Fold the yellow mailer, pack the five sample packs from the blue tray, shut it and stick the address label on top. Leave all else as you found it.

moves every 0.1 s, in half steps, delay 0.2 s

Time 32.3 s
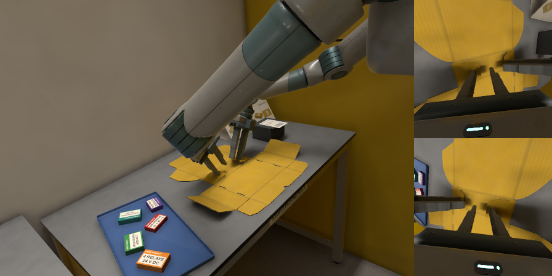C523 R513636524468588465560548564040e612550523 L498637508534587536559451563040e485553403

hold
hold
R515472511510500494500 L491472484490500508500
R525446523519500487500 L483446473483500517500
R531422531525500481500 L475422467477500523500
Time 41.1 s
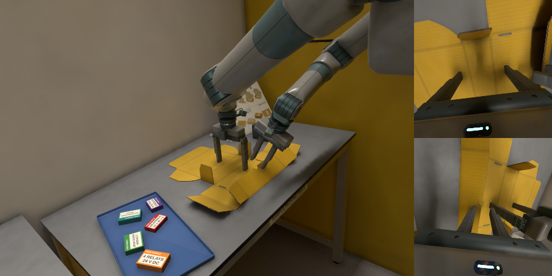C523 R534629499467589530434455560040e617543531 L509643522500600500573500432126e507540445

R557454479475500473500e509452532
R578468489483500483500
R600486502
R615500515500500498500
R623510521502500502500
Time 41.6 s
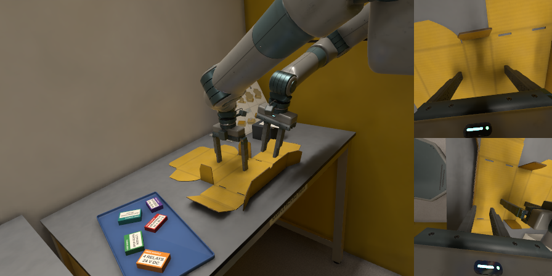C523 R546619495484598514428478566040e618533537 L509642522500600500573500432126e507540445

R625514523504500504500
R623514523504500506500
R617512521504500506500e615494515
R583508512
R542504506
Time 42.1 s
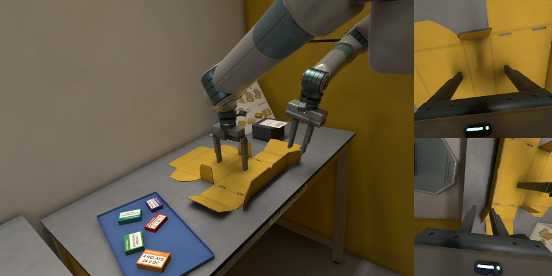C523 R572620499481597516429475566040e641533543 L509642522500600500573500432126e507540445

hold
hold
hold
R500500500
hold
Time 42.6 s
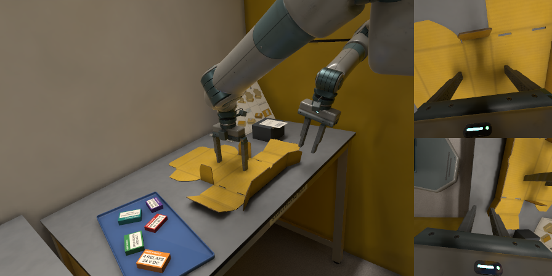C523 R580621500480597517429474565040e652532544 L509642522500600500573500432126e507540445

hold
R500502498
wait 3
R498542500
R498584502
R494610510
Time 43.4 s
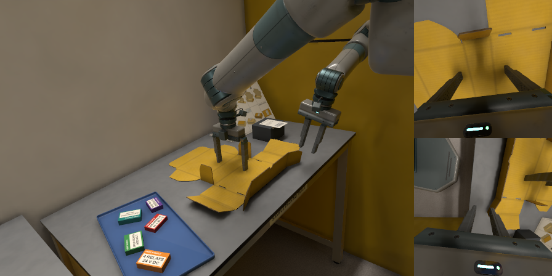C523 R580622500480597517429474565040e652532544 L509642522500600500573500432126e507540445

R487602523
R474564545e486510493
R461526564e476482509
R445500568498500496500e459466518
R434498553491500488507
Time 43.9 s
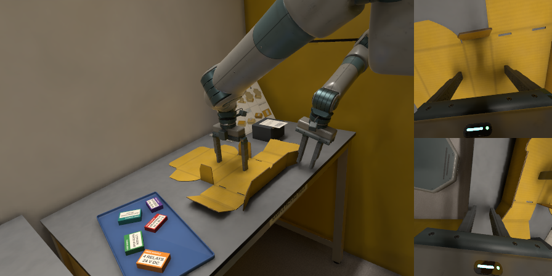C523 R578640503481597517429474565040e651540540 L509642522500600500573500432126e507540445

R429498521483500479500
R425498487477500473525
R426496455477500475500
R504500502502500500487 L498500500
hold
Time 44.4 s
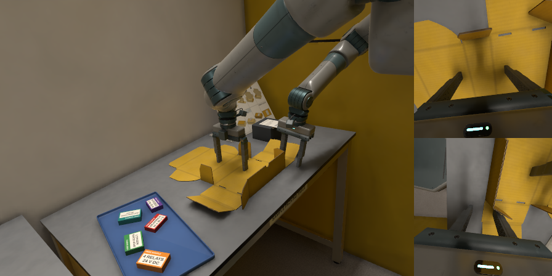C523 R566641512491599509427487567071e637534542 L509642522500600499573500432128e507540445

R549504524 L498500500500500500500
L504500498
hold
hold
L500506494
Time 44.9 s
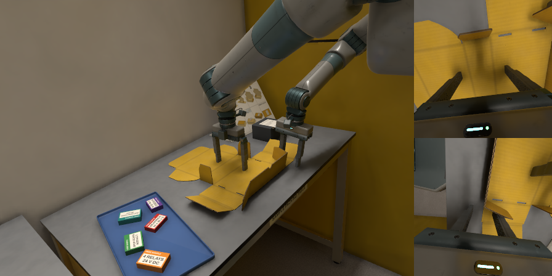C523 R567641513490599510427486567058e638534542 L509642523500600500573500432128e506540445

L502514494
L502520492
R498500498 L502524492
R484498493496500496500 L502526492
R469496485492502492510
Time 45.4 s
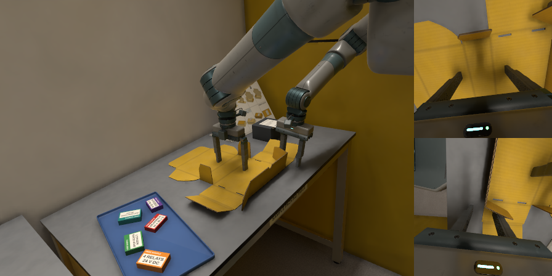C523 R567641512491599510427486567058e638534542 L509642523500600500573500432128e507540445

R459494478488502491500
R457496472487502489503
R459496468489500488500
R460496464492500490495
R464496462
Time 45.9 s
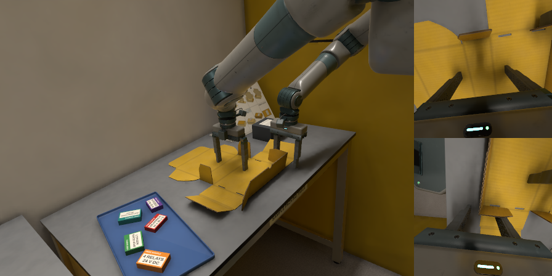C523 R561640509495600504427494568071e631534541 L509642523500600500573500432128e508540446

R470498459498500498482
R480500455
R490500454
R497500466
R499500482
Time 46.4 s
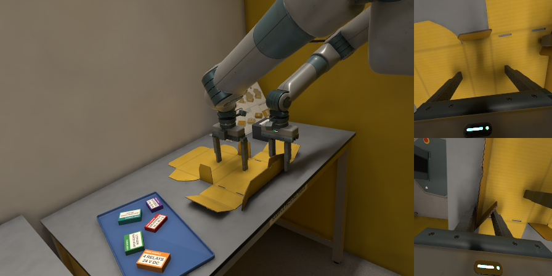C523 R554640501500600501427499569048e622536537 L509642523500600500573500432128e508540446

hold
R500500498498500500482
hold
hold
hold
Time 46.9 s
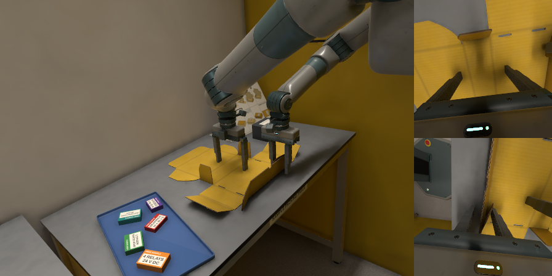C523 R554640497499600501427499569048e620537536 L509642523500600500573500432128e508540446

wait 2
R513486531500498500500e515478517
R527466563502498500533 L502522492
R537440574504500504500 L498502492
R537418560504500506536 L494474490500500500489
R530398535504500506500 L485438475
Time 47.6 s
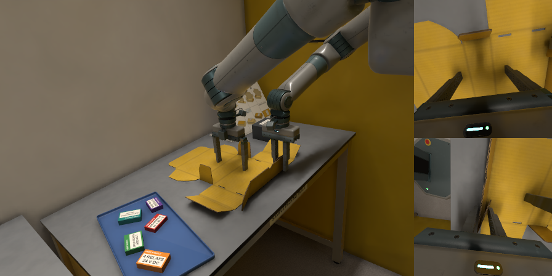C523 R555638501499600501427498568036e623534538 L509642523500600500573500432128e508540446

R513390517504500504504 L476400457502500500488
R468412511502500498500 L471382439e393450437
R424450511498500494500 L471384427500500498487e399448432
R398500508494500492500 L478402413500500500500e407454422
R398538498494500492500 L485426397502500502488
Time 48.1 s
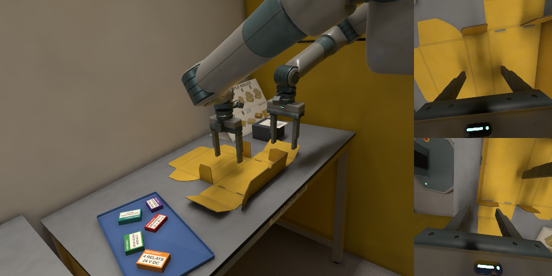C523 R559618511495600504427494568076e632522547 L506630518499600501573501432105e493535437

R423574485e416542452 L495454380504500506500
R451596474500500498505e436556449 L504474370506500506489
R477608477e460562452 L510486363506500508500
R491606486502500502497e476564455 L512492363506500508488
R500584496e489550466 L516496365506500508500
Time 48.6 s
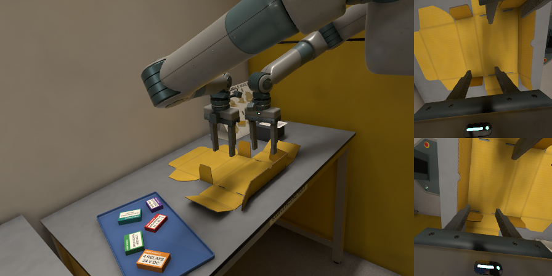C523 R541626510501600500427501568081e614526539 L503615496496600504573506432069e474529416

R502560500500500502500e495534476 L522502367506500508494
R502538500 L539508374506500508500
R502528500 L555514381506500510494
R504522498 L573520393508500510500
L584526402508500510495
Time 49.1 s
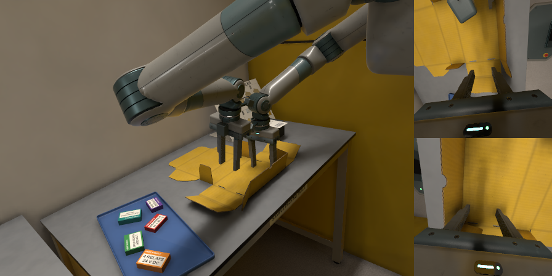C523 R539643509500600500427500568078e611535533 L506615468490599510572514432051e466530393

L588530410508500510500
R504522498 L587528418508500510500
L562518443
L533508471
hold
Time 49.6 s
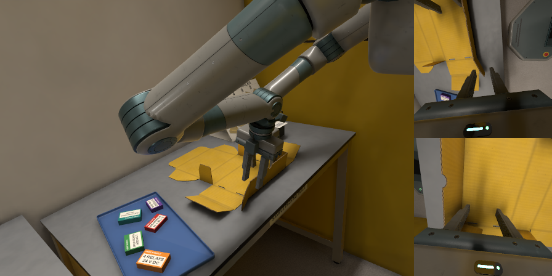C523 R539643509500600500427500568078e610535532 L523620447483597517571524434040e471541382

hold
hold
hold
hold
hold
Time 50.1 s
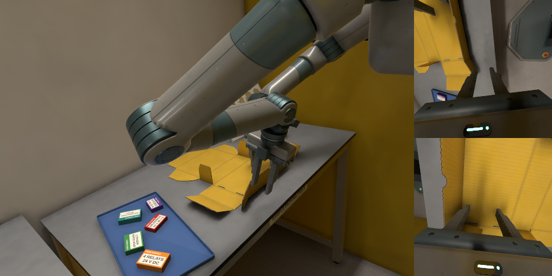C523 R539643509500600500427500568078e610535532 L527621443481597518570526434040e473544380

L500500502
L498502502
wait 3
R504524498 L500544500e508512502
R504528498 L500588500e518526497
R506530498 L492608500
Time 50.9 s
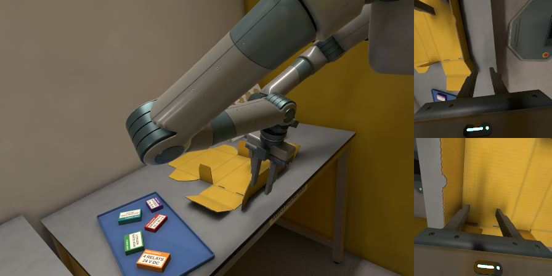C523 R539643509500600500427500568078e610535532 L527622443481597518570526434040e473544380

R506532498 L478594503
R506534498 L466558511
L459526518
L455506524
L455500528
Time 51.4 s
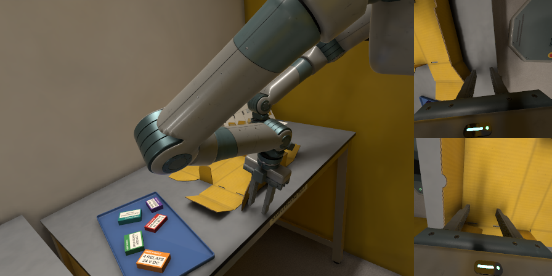C523 R539643509500600500427500568078e610536532 L523640444481597518570526434040e476549379

L455500532
L460504536498500498500
L468502539494500492500
L480500543487500487509
L496500544483498483500e492478556
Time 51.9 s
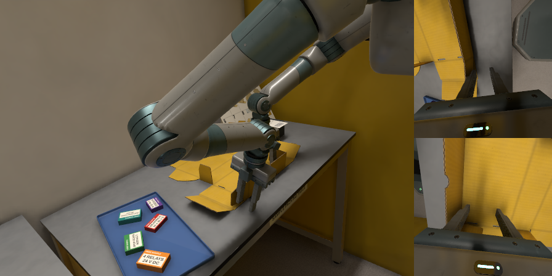C523 R539643509500600500427500568078e610536532 L514640450482597518570525434040e473545380

L508498548481498481516
L522498547483500481500
L528496545485500483507
L534498541487500487500
L536498540489500488495
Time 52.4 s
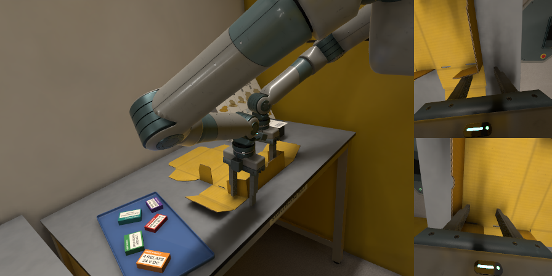C523 R539643509500600500427500568078e610536532 L514640459494600506573508432071e472542391

L538498538
L540498534496500496483
L545498524
L545500514500500500500
L532500507
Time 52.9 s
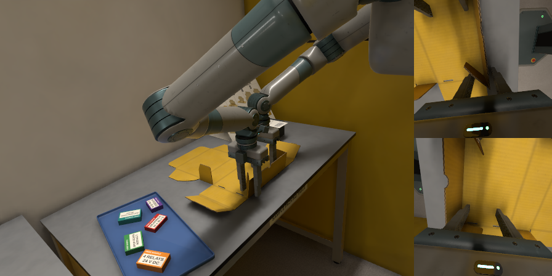C523 R539643509500600500427500568078e610536532 L522640467500600500573500432050e476543401

L518502503
hold
L502500500500502500481
L500500500
hold
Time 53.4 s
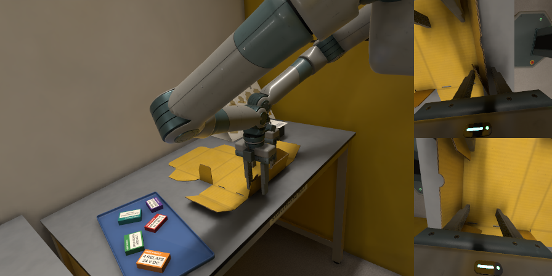C523 R539643509500600500427500568078e610536532 L527640469500600500573500432050e479545405

L500500500500500500497
hold
hold
L496498496
L469486483
L439468469500500502535
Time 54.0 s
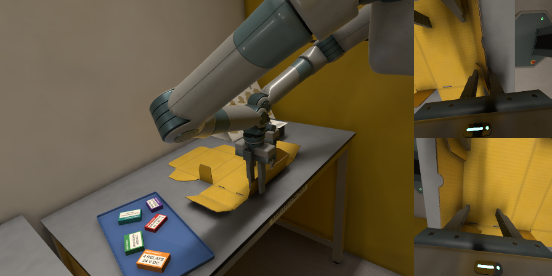C523 R539643509500600500427500568078e610536532 L527640469499600501573501432029e479545405

L428442459502500504500e448448444
L440420459504500504532e446440446
L465398470504500504500
L477394485502500504516
L467416517498500498500
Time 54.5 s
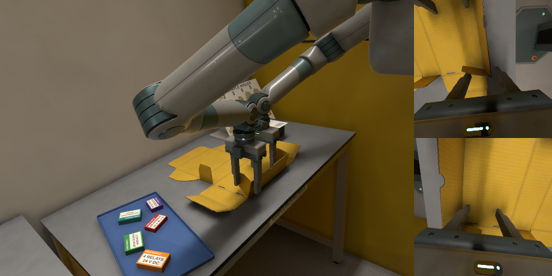C523 R539643509500600500427500568078e610535532 L517632463498600503573503432072e472538396

L446450548492500492516
L429476571487500489500
L423486579485500487517
L421486582487500485500
L419488582487500487507
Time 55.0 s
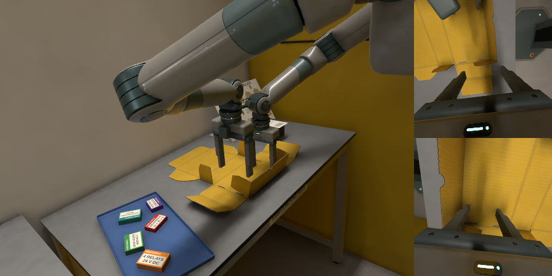C523 R539643509500600500427500568078e610536532 L508616467500600500573500432104e466528397

L421498582491500488500
L425514581494500492500
L439540569
L454562554e539522560
L473582531
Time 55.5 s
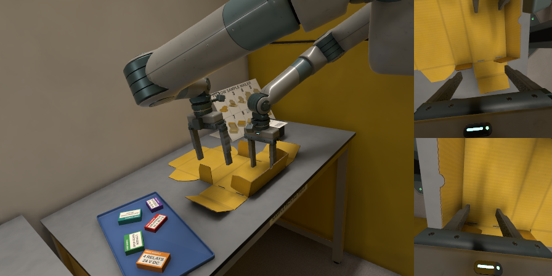C523 R539643509500600500427500568078e610536532 L492615484510599491572487432128e469525410

L487584515
L496564502
L500536500
hold
hold
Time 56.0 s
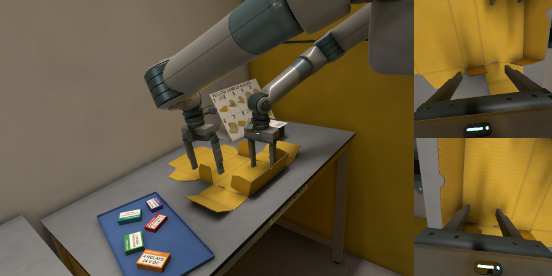C523 R539643509500600500427500568078e610536533 L486630491511599491572485432128e477531419

hold
hold
hold
L510496494498500500500
L517490485
L523482481
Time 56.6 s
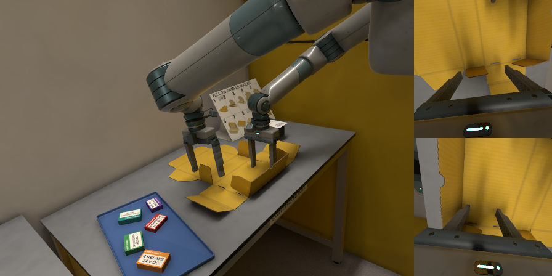C523 R539643509500600500427500568078e610536532 L486631491510599491572486432128e477532419

L521476481
L521472481
L525474479
L527476475
L531480473
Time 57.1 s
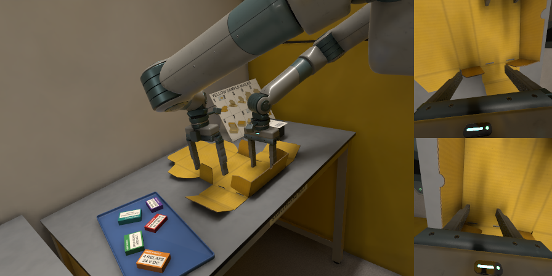C523 R539643509500600500427500568078e610536533 L489627488509599491572487432128e475530415

L533484471
L533488469e489490488
L535492468e491494486
L535496466
L537500466
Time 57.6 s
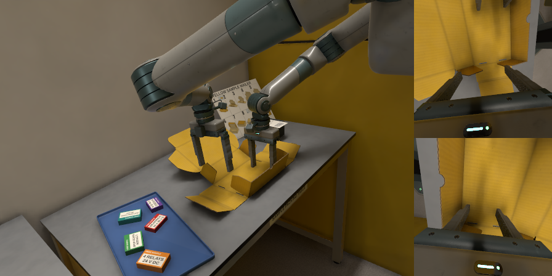C523 R539643509500600500427500568078e610536533 L494622484508599492573489432128e471528410

L537504466
L537508466
L535512466
L527522473498500500500
L517528483502500504480
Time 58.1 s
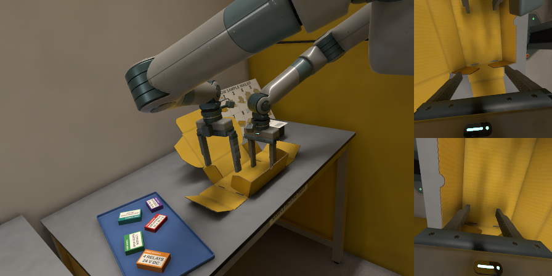C523 R539643509500600500427500568078e610536532 L501620478508599493573489432128e469528406

L510534490502500504500
L506534494502500504476
L500534496502500504500
L500534498502502502489
L498534498500502500500
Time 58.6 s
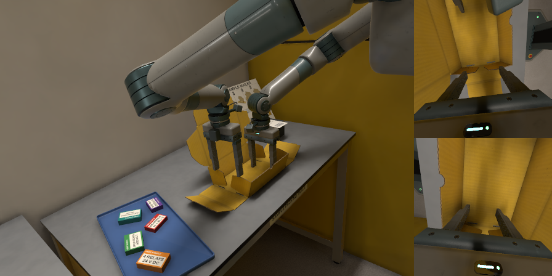C523 R539643509500600500427500568078e610536532 L504623475504600496573495432095e469530404

L498532498500500500493
L496534498498500502500
L498534500498500502494
L498536500498500502500
L498534500500500502495
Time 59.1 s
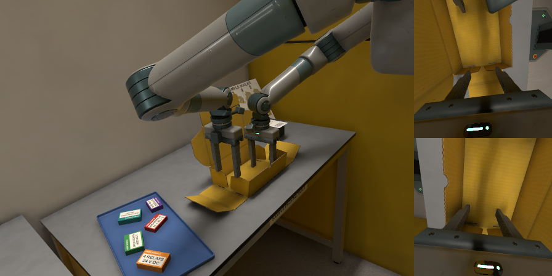C523 R539643509500600500427500568078e610536532 L504624476501600500573499432074e470531403

L498536500
L500534500
L500534500
L502534500
L500534500
